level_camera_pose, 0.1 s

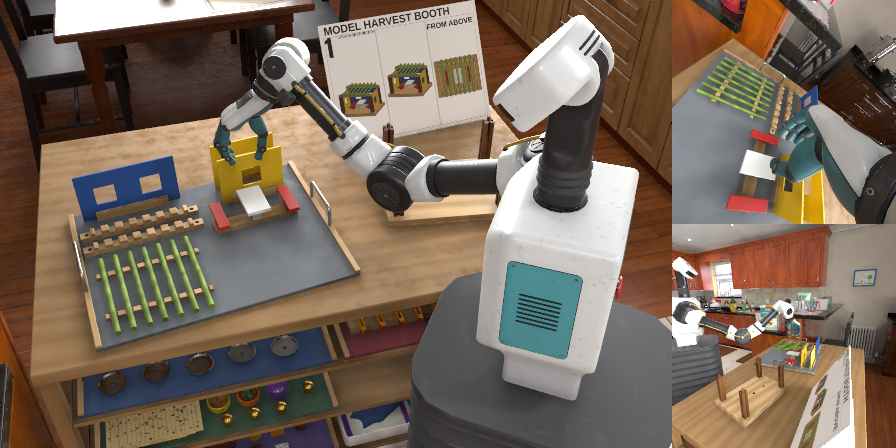R -201 882 1283, 1 100 -4, -98 0 -18, 38, tips 15 20 124, 21 73 125, 4 73 125, -12 74 122, -28 76 109. Base. Camera 1076, -1 64 77, 100 2 0
R450721571501600496402500482038t500500500i500500500m500500500r500500500l500500500 B500500500

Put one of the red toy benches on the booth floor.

R450720570501600497402500482038r500501500 B502505546
